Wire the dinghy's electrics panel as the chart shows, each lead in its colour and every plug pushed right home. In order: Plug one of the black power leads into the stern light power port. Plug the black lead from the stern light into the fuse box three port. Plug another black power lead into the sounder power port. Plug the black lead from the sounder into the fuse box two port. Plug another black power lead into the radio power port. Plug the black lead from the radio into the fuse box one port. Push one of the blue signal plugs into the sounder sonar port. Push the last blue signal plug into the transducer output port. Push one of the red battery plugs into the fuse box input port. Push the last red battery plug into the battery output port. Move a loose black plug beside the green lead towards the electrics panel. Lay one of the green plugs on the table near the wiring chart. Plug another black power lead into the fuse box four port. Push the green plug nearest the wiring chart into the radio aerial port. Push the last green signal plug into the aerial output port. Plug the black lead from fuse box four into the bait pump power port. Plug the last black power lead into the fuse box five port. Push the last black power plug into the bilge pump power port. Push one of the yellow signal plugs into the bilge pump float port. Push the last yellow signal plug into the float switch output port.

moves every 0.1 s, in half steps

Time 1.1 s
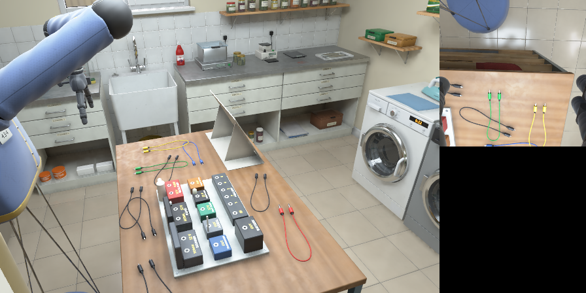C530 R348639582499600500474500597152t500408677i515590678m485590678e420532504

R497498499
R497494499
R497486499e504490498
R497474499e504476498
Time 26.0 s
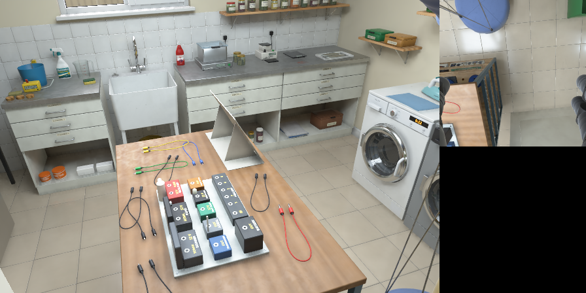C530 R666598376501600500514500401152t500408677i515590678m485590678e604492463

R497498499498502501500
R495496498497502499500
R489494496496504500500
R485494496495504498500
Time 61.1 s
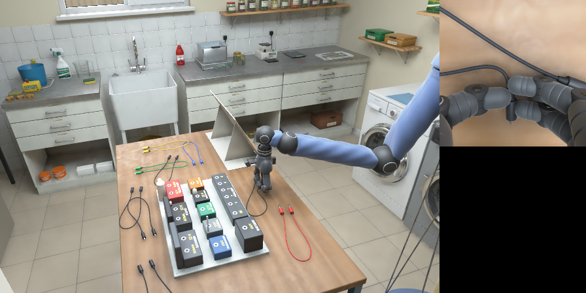C530 R542718538500600500485500599000t500486657i515504659m485513660e669685535

R504464498500500504500t500509495i500494496m500490496
R504456500500500509500t500506497i500496498m500493497
R506454499502500513500t500505498i500497499m500493498
R505454497503500519500
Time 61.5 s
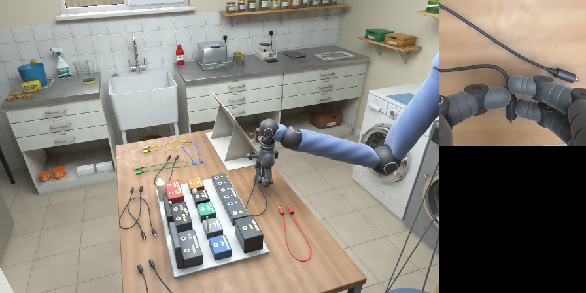C530 R543710538494600500485499599000t500486658i515504659m485514660e671685536

R503458496502502523500i500496498
R500458496501504529500t500506497
R493446495501504539500t500508496i500494497m500491496
R487434491502508550500t500509495i500493496m500490495
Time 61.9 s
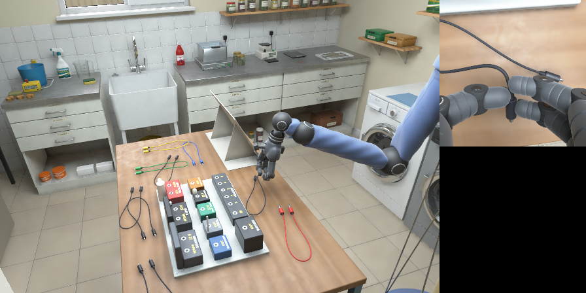C530 R541699537471596502488494599000t500486658i515504660m485513661e680688536

R473440486501512562500t500510494i500492495m500489494
R458452483500514569500t500512493i500491495m500488494
R446464475501518571500t500514492i500490494m500487493e577512502
R439476472500520569500e556502551
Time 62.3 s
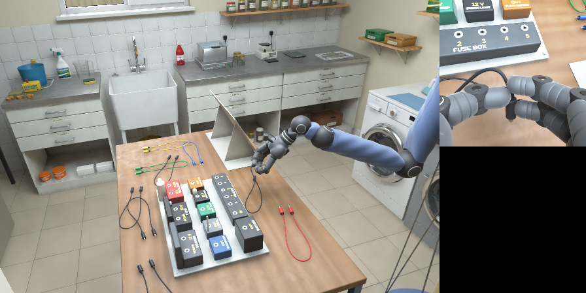C530 R531688534431572509503491600000t500486658i515503659m485513661e695691536

R430488467499518567500m500486493e523494582
R422494463499518565500e485488579
R417500463499518563500e461490526
R414502462504518558500e448496461
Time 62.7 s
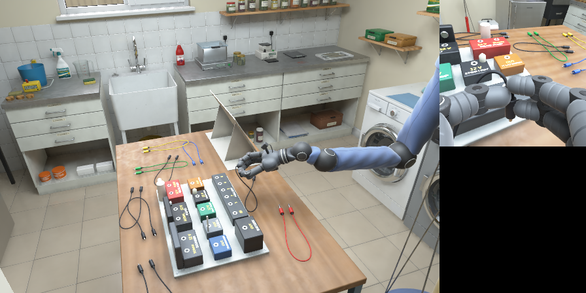C530 R513686528408534520521497598000t500486659i515503660m485512660e693689548

R408500454505520547500e424496422
R398500450502518532500e398486405
R388500448500516518500e382474400
R385502452500514504500e373460404
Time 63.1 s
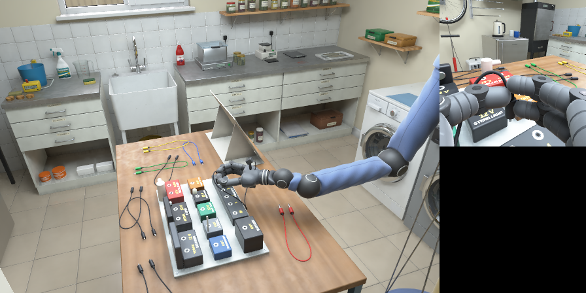C530 R491686518406510533534502594000t500486659i515503660m485512660e673686529

R402508459501512497500e387456419
R425516470502510495500e410460439
R455526484e441472462
R478530495e469484482
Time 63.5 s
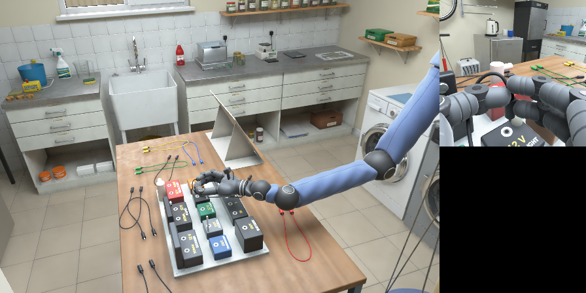C530 R473690512409511540540500592000t500486659i515503660m485512660e654678516

R494524501
R499508498
Rt500510494i500493496m500490495
Rt500508495i500495496m500492496
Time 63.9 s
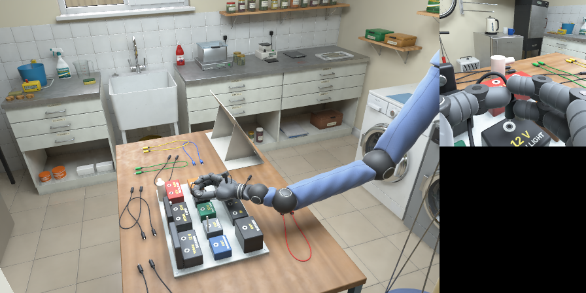C530 R472693512409511540540500592000t500486659i515503660m485512660e653678515

hold
Ri500495497
hold
R501494502
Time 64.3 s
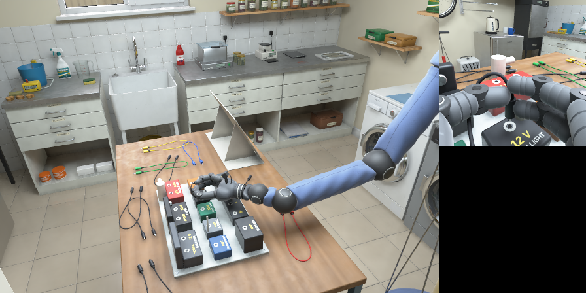C530 R472694512409512540540500592000t500486659i515503660m485512660e653678515

hold
hold
hold
R505506496501500502500
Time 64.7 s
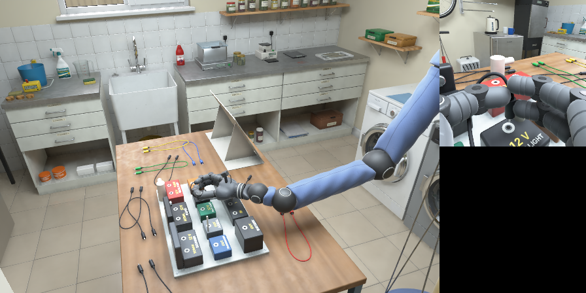C530 R472693513409512540540500592000t500486659i515503660m485512660e653678515

R506512495504500503500
R504512498504500503500
R496508502
R498506501
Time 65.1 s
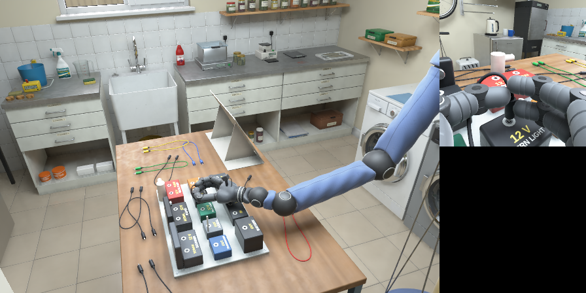C530 R471696513409509540540499592000t500486659i515503660m485511660e653678515

R502506499499500498500t500510494i500494496m500491496
R502510499498500496500t500508496i500495497m500492497
R502512499t500510494i500494496m500491496
R504514498498500496500t500511493i500493495
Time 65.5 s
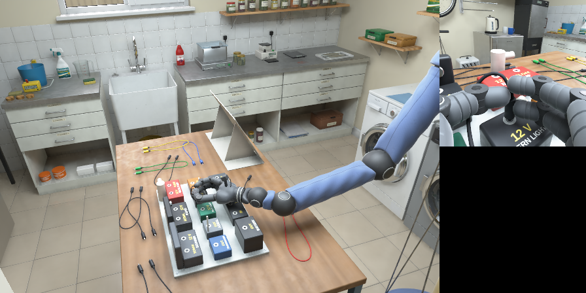C530 R471697513409511540540500592000t500486659i515503660m485511660e652677514

R502516499t500512493i500491495m500489495
R502514499t500514492i500491494m500488494
Rt500515490i500490493m500487493
hold
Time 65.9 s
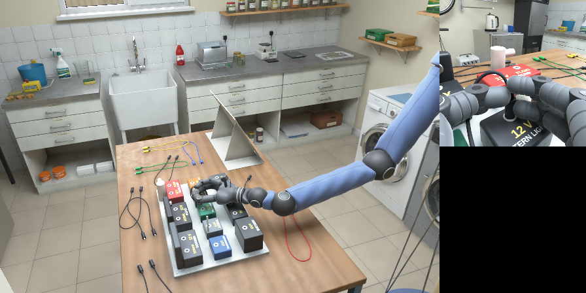C530 R471699513409512540540500592000t500486659i515503660m485512660e652677514

Rt500515491
hold
R502504499502500499500t500510493i500496496m500492495
R502498499t500500497i500508499m500501498
Rt500494499i500516500m500507500
R505496497t500493500i500516501m500508501
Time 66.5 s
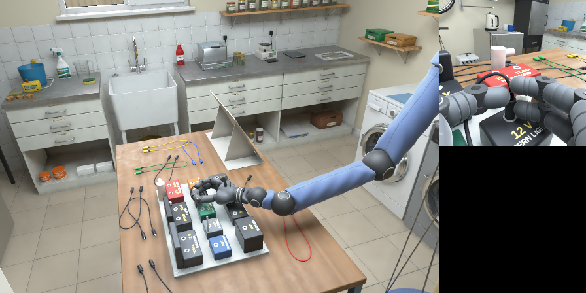C530 R471699513409513540540499592004t500485658i515509659m485513659e652677514

R519482493t500493501m500508501
R533466486t500494502i500505501m500504501
R537456484t500496501i500501500m500501500e521510507
R536454487t500499500e520510510
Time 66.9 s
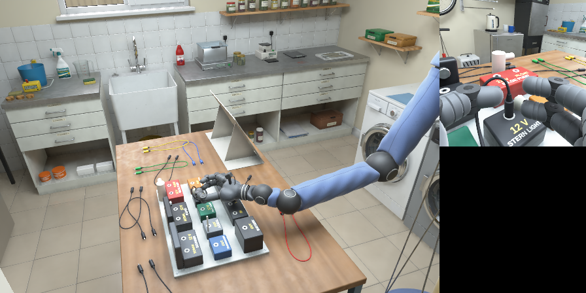C530 R476693511409513540540499592020t500477659i515520660m485520660e657680515

R537456498501500497500t500502500m500499500e521510512
R543466510505498491500
R552482537514496473500t500502500
R563494560522490454500
